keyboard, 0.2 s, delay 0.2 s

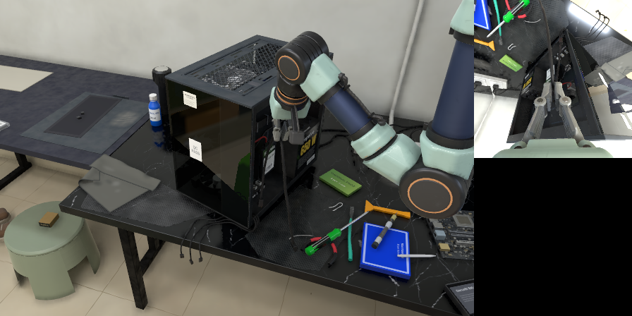R 103 464 754, -5 91 40, -99 -1 -12, 5. Base. Camera 789, 1 58 82, 100 -1 0

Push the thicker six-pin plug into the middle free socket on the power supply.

> x5
